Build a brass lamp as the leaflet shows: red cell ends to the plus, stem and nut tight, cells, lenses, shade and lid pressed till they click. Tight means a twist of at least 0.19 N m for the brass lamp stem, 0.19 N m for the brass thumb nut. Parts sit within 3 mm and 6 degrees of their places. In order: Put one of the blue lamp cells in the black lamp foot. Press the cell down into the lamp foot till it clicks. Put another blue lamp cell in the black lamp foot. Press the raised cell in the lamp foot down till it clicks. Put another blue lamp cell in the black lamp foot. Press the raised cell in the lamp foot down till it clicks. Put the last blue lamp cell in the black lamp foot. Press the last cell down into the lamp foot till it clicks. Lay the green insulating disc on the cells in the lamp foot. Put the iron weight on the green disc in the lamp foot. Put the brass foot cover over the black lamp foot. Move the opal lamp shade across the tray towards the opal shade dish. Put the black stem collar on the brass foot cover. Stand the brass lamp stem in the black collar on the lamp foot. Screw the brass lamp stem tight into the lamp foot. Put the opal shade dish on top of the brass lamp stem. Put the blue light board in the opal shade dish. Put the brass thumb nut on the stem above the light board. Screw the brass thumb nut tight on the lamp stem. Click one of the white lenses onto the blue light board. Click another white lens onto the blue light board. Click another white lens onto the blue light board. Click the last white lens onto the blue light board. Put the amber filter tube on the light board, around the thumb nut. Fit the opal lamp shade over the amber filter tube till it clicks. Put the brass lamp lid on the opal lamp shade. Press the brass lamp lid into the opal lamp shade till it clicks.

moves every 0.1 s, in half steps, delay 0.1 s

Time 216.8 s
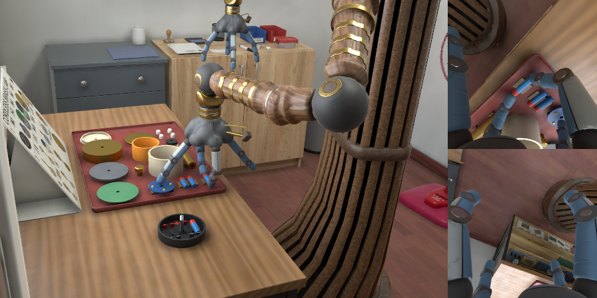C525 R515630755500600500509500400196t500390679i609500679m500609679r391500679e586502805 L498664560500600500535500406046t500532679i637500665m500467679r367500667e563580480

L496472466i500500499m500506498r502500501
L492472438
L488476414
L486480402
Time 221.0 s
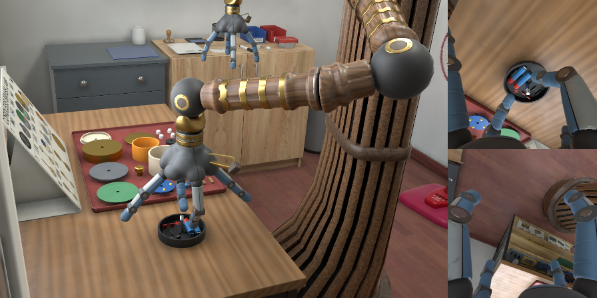C525 R515630755500600500509500400196t500390679i609500679m500609679r391500679e586502805 L488656498500600500535500406054t500537679i646500658m500463679r355500658e584558468

hold
Lt500494500m500506500
hold
Lt500494500m500506500
Lt500494500m500506500
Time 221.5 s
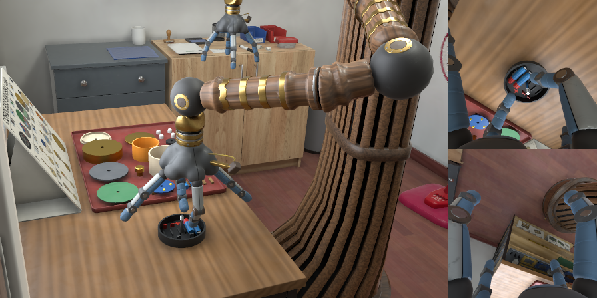C525 R515630755500600500509500400196t500390679i609500679m500609679r391500679e586502805 L488656498500600500535500406045t500532679i646500658m500467679r355500657e584558468

Lt500494500m500506500
Lt500494499m500507499
Lt500494499m500507499
Lt500495500m500506500
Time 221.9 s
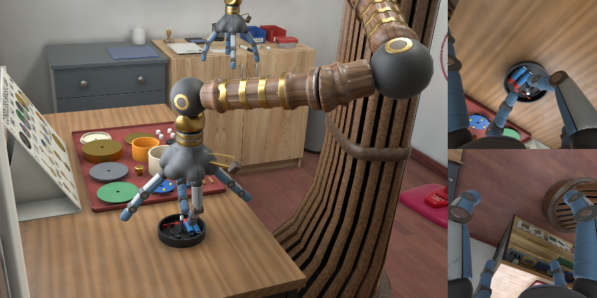C525 R515630755500600500509500400196t500390679i609500679m500609679r391500679e586502805 L488656498500600500535500406031t500525679i646500658m500474679r355500657e584558468

Lt500496500m500505500
Lt500496500m500505500
Lt500495500m500506500
Lt500495500m500506499
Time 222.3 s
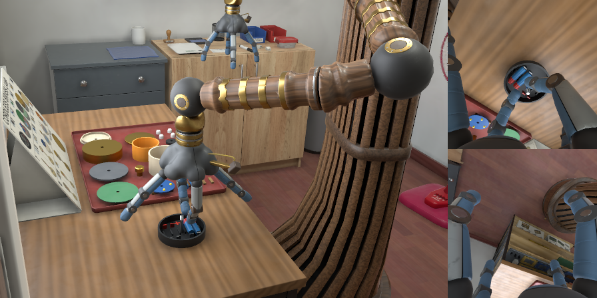C525 R515630755500600500509500400196t500390679i609500679m500609679r391500679e586502805 L488656498500600500535500406018t500519679i646500658m500481679r355500657e584558468

Lt500495500m500506499
Lt500495500m500506500
Lt500495500m500505500
Lt500495500m500505500
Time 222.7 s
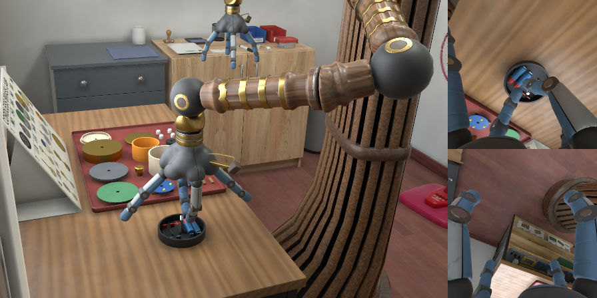C525 R515630755500600500509500400196t500390679i609500679m500609679r391500679e586502805 L488656498500600500535500406005t500513679i646500658m500488679r355500657e584558468

Lt500495500m500505500
Lt500495497i499500501m500509495r501500502
L502502502t500486492i496500503m500521487r504500503
L502508502t500479486i493500506m500531478r508500506
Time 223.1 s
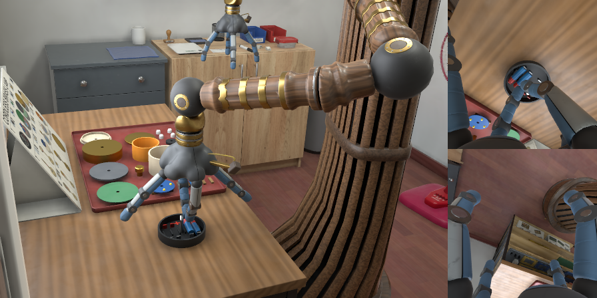C525 R515630755500600500509500400196t500390679i609500679m500609679r391500679e586502805 L488656498500600500535500406000t500508679i646500658m500492680r354500657e584558468

L504512502t500477485i492500506m500533476r508500506e496502500
L504514502i492500506r508500506
L502516502i492500506r508500505
L502516500i492500505r508500505
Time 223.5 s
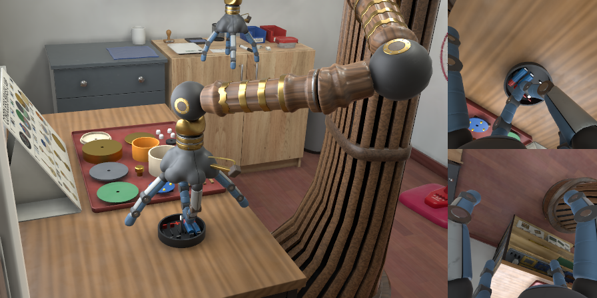C525 R515630755500600500509500400196t500390679i609500679m500609679r391500679e586502804 L489659499500600500535500406000t500507678i636500665m500494679r363500665e584559468

L502514500i492500505r508500505
L502516500i492500505r506500504
L502516500i492500505r506500504
L504514498t500478485i492500504m500531476r507500504
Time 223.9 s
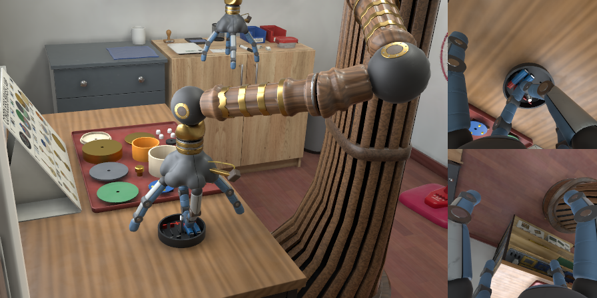C525 R515630755500600500509500400196t500390679i609500679m500609679r391500679e586502804 L488661499500600500535500406000t500507679i627500672m500494679r373500671e583560469

L504516498i496500502r507500504
Li497500501m500532476r507500504
L504510500i497500501r505500503
L504502500i497500501
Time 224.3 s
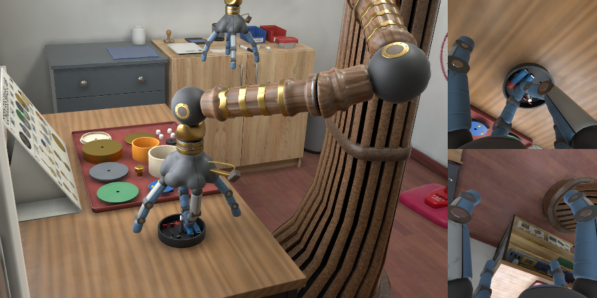C525 R515630755500600500509500400196t500390679i609500679m500609679r391500679e585502805 L488661499500600500535500406000t500507679i620500675m500494679r381500675e584561469

L504492498i497500501r502500501
L502482498
L502474500t500483488i502500499m500527480r498500499
L502472502t500503497i514500493m500504492r486500492
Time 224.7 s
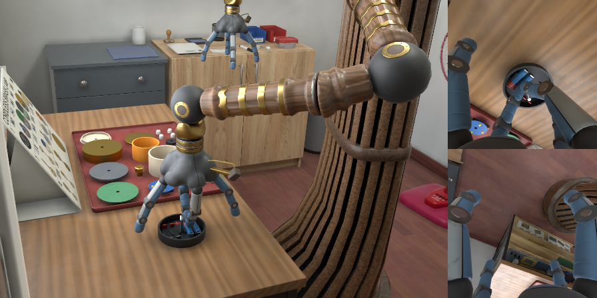C525 R515630754500600500509500400196t500390679i609500679m500609679r391500679e586502804 L488660498500600500535500406000t500507679i616500677m500494679r384500677e584560468

L502480502t500523501i520500489m500478499r476500485
L502490500t500531503i521500486m500469501r479500486
Lt500523502i516500489m500470504r485500490
Lt500511499i512500491r491500493
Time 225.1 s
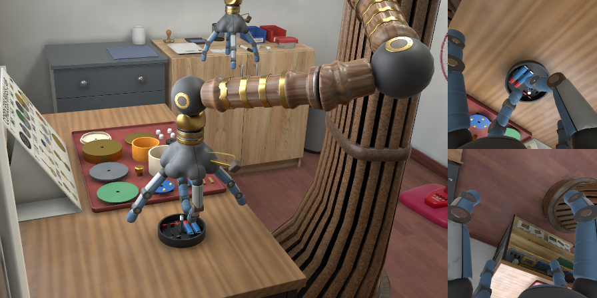C525 R515630755500600500509500400196t500390679i609500679m500609679r391500679e586502804 L488655499500600500535500406029t500527679i634500667m500479677r364500665e584558468

Lr494500496
hold
L502496504
L502484514
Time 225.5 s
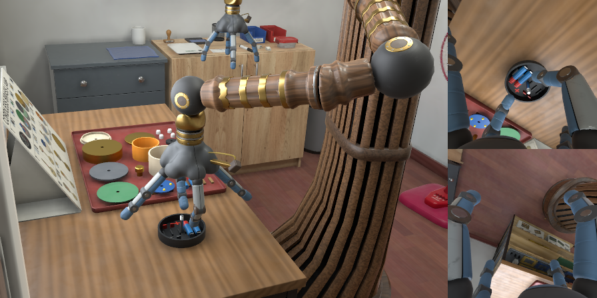C525 R515630755500600500509500400196t500390679i609500679m500609679r391500679e586502804 L488655499500600500535500406056t500538679i645500658m500462679r354500657e584558468

L500472532
L500476560e478496500
L500484582e466506504
L500492596e458514506
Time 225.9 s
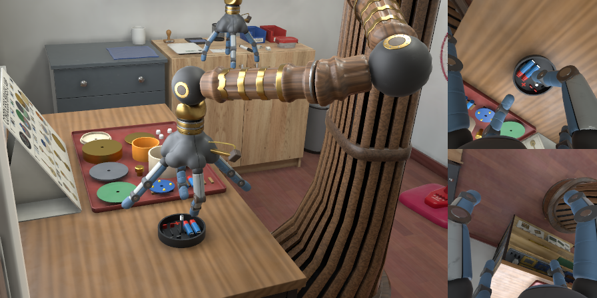C525 R515630755500600500509500400196t500390679i609500679m500609679r391500679e586502804 L488651506500600500535500406057t500538678i645500659m500462679r355500658e582557467

L500496600
L500496598
L500498598
L500500598
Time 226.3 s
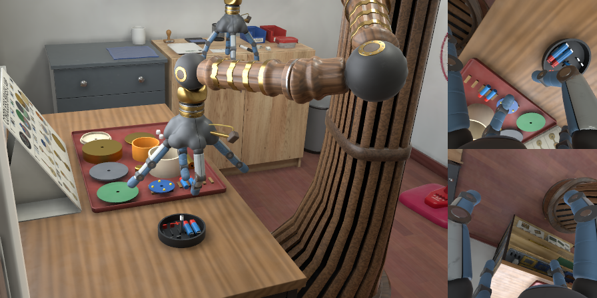C525 R515630755500600500509500400196t500390679i609500679m500609679r391500679e586502804 L488650528500600500535500406057t500538678i645500659m500462679r355500658e572561469

L500502598
L500508592
L502514580502498500500
L502524552
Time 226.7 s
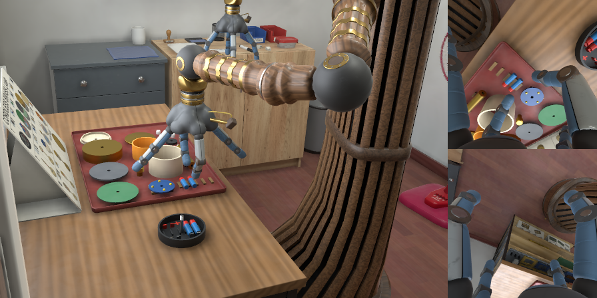C525 R515630755500600500509500400196t500390679i609500679m500609679r391500679e586502804 L487651549500600500535500406057t500538678i645500659m500462679r355500658e559568475

L502528526
L502518508
hold
hold
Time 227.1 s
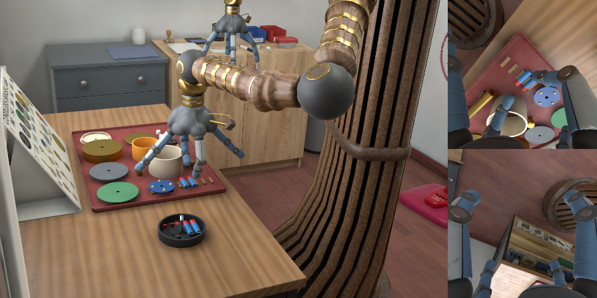C525 R515630755500600500509500400196t500390679i609500679m500609679r391500679e586502804 L487656557500600500536500407057t500538678i645500659m500462679r355500658e555574478

hold
L502518498500502500500t500498500m500502500
L502536498500504500500t500498499i499500500m500505498r501500500
L502540498t500499500i501500499m500502500r499500499
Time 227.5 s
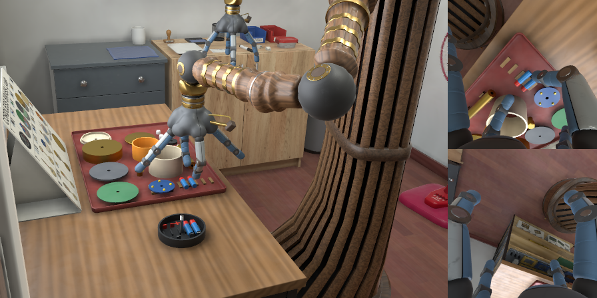C525 R515630755500600500509500400196t500390679i609500679m500609679r391500679e586502804 L487657557500600500535500406056t500538678i645500659m500462679r355500658e555574478

L502532496t500499500m500503499r499500499
L504518498t500498500i501500499m500502500r500500499
L502506498i498500502m500503499r502500502
Lt500501501i504500496m500498501r495500496
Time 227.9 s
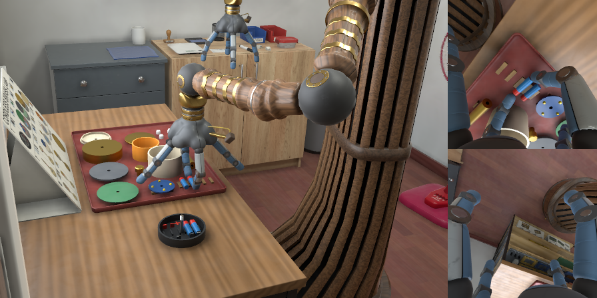C525 R515630755500600500509500400196t500390679i609500679m500609679r391500679e586502804 L487664557500600500534500406050t500536678i642500661m500466678r358500661e556577480

Lt500499501i505500495m500500501r494500494
Lt500496501m500503501
Lt500495500
Lt500499500m500501500
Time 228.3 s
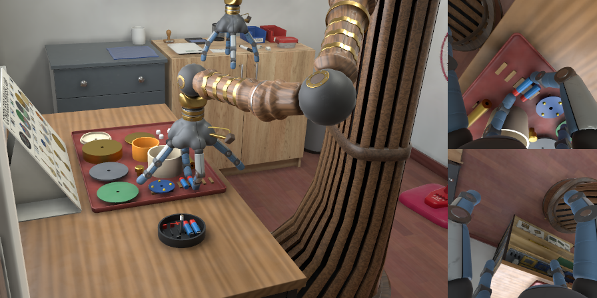C525 R515630755500600500509500400196t500390679i609500679m500609679r391500679e586502804 L487665556500600500534500406048t500534679i645500658m500466679r359500662e556577480

Lt500497498i498500502m500505498r496500496
Li495500504r498500499
Lt500495498i494500505m500506498r500500499
Li493500505r501500501
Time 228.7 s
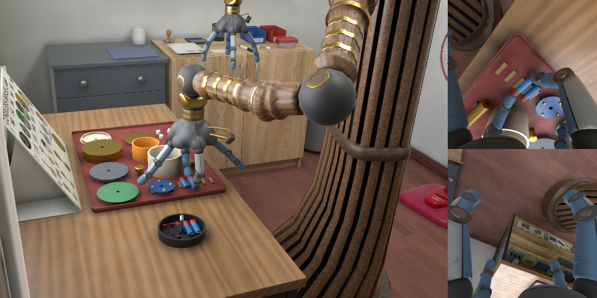C525 R515630755500600500509500400196t500390679i609500679m500609679r391500679e586502804 L487665556500600500534500406046t500533679i644500659m500467679r360500663e556577480

Li494500504r504500503
Lt500496499i495500504r507500505
Lr503500502
L502498500i497500502r503500502
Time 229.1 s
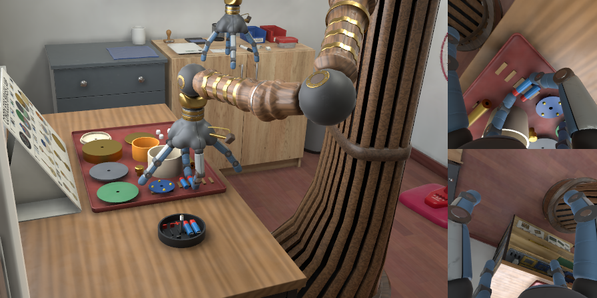C525 R515630755500600500509500400196t500390679i609500679m500609679r391500679e586502804 L487665556500600500534500406046t500533679i636500665m500467679r364500666e556577480

L502494498i496500503r503500502
L500480482
L496470462
L490468436
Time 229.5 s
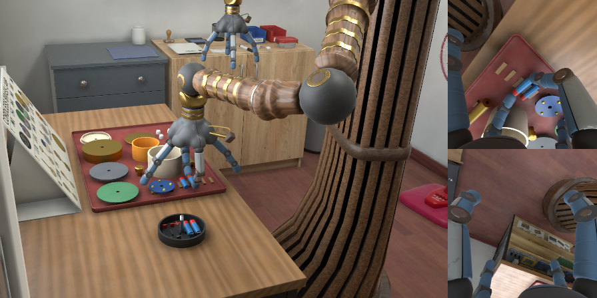C525 R515630755500600500509500400196t500390679i609500679m500609679r391500679e586502804 L487663555500600500534500406046t500532679i632500668m500467679r368500668e557576479

L486472414
L484476400e534452472
L484478398500498500500
L482478396
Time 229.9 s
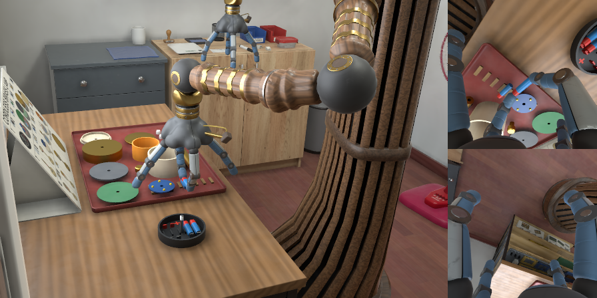C525 R515630755500600500509500400196t500390679i609500679m500609679r391500679e586502804 L484657538500600500534500406046t500532679i632500668m500467679r368500668e564567473

L482478398
L484478398
L484480398
L484486402e516474490
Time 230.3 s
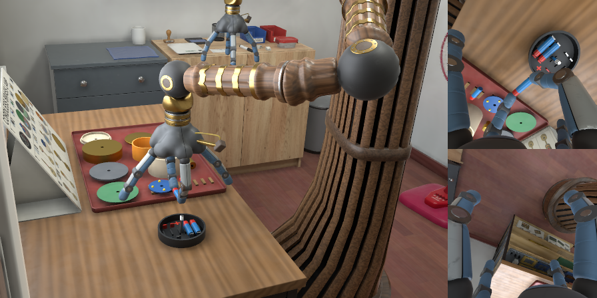C525 R515630755500600500509500400196t500390679i609500679m500609679r391500679e586502804 L480652515500600501535500406046t500532679i632500668m500467679r368500668e571559469

L486494410e508476492
L492510436e504494498
L496522464
L498518486
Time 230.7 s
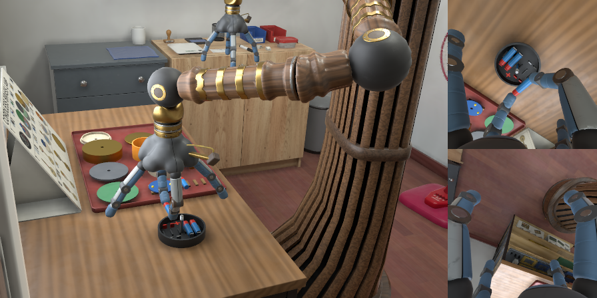C525 R515630755500600500509500400196t500390679i609500679m500609679r391500679e586502804 L477651496501600501535501406046t500532679i632500668m500467679r368500668e574555467

hold
hold
hold
L504512500
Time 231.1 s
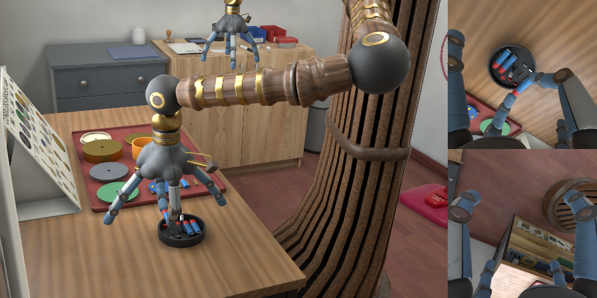C525 R515630755500600500509500400196t500390679i609500679m500609679r391500679e586502804 L476654494500600500535500406046t500532679i632500668m500467679r368500668e574556468

L504524500500498500500
L502526500
L502522500t500498499m500505498
L502512500t500499500m500502500
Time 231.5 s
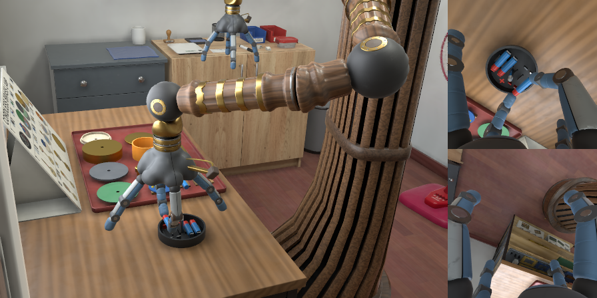C525 R515630755500600500509500400196t500390679i609500679m500609679r391500679e586502804 L477658494500600501536500407046t500532679i632500668m500467679r368500668e574559469

Lt500501500m500499500
Lt500501500m500499500
Lt500502500m500498500
Lt500504500i505500497m500496500r495500497
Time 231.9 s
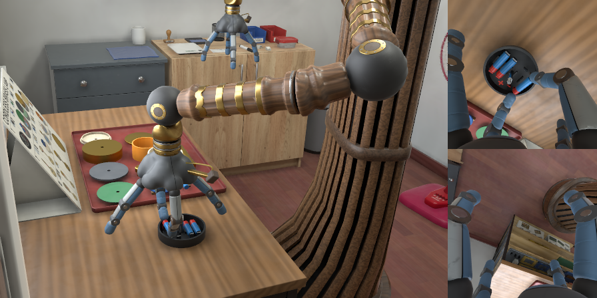C525 R515630755500600500509500400196t500390679i609500679m500609679r391500679e586502804 L477660494500600500536500407047t500533679i632500668m500466679r368500668e574560469

L502500500i509500493r491500493
Li510500492m500498499r490500492
L502498502i508500493m500500499r492500493
L502492502i506500495r494500495
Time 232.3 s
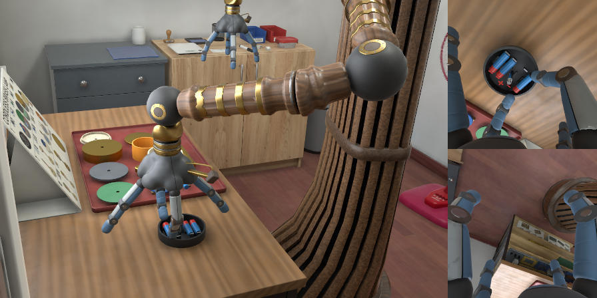C525 R515630755500600500509500400196t500390679i609500679m500609679r391500679e586502804 L477660494500600500536500407055t500537679i639500663m500463679r360500663e574560469

L502486500
L502482498
L502480500i501500499
hold
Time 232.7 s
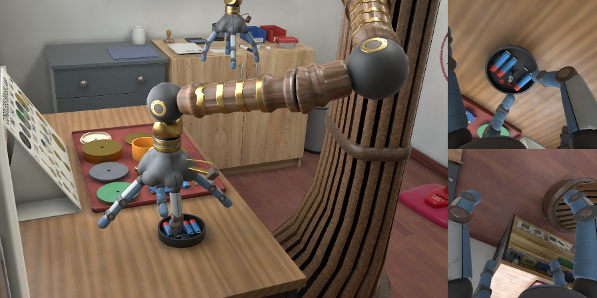C525 R515630755500600500509500400196t500390679i609500679m500609679r391500679e586502804 L477658494500600500536500407054t500537679i645500658m500463679r354500658e574559468

hold
L500498500
hold
L502498500
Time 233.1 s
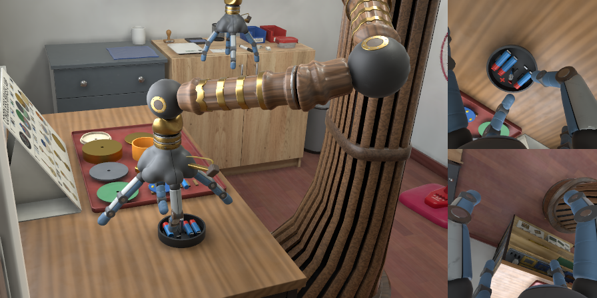C525 R515630755500600500509500400196t500390679i609500679m500609679r391500679e586502804 L477656494500600500536500407054t500537679i646500657m500463679r354500658e574558468

hold
Lt500494499m500504500
hold
Lt500494500m500504500
Lt500496500m500505500
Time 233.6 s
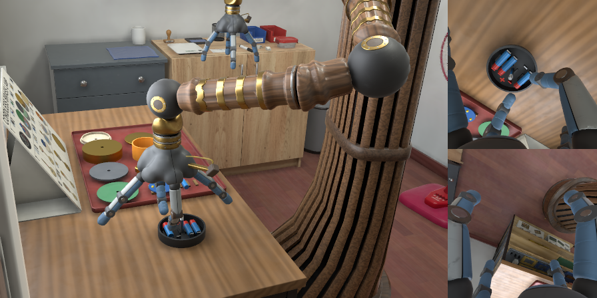C525 R515630755500600500509500400196t500390679i609500679m500609679r391500679e586502804 L477656494500600500536500407046t500532678i646500657m500466679r354500658e574558468

Lt500496500
Lt500495500m500505500
Lt500496500m500505500
Lt500495500m500505500
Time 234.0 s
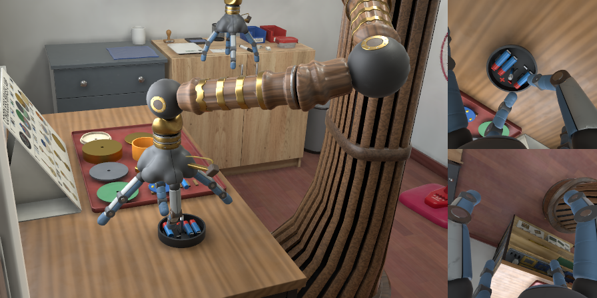C525 R515630755500600500509500400196t500390679i609500679m500609679r391500679e586502804 L477656494500600500536500407035t500526679i646500657m500471679r354500658e574558468

Lt500495500m500505500
Lt500495500m500505500
Lt500495500m500505500
Lt500495500m500505500
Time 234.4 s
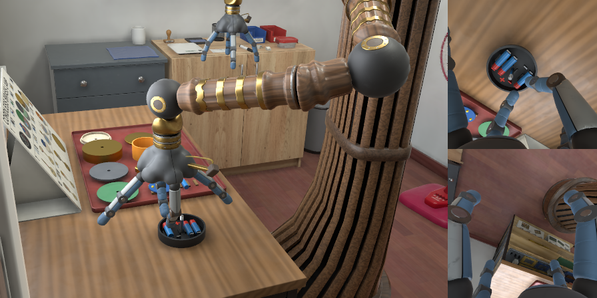C525 R515630755500600500509500400196t500390679i609500679m500609679r391500679e586502804 L477656494500600500536500407023t500520679i646500657m500477679r354500658e574558468

Lt500495500m500505500
Lt500495500m500506500
Lt500495500m500506500
Lt500495500m500506500
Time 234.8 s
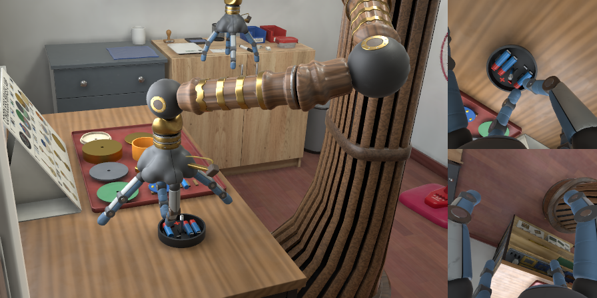C525 R515630755500600500509500400196t500390679i609500679m500609679r391500679e586502804 L477656494500600500536500407011t500514679i646500657m500483679r354500658e574558468

Lt500495500m500506499
Lt500495500m500506499
L502502500t500496500m500506500
L502508500t500497498m500504498
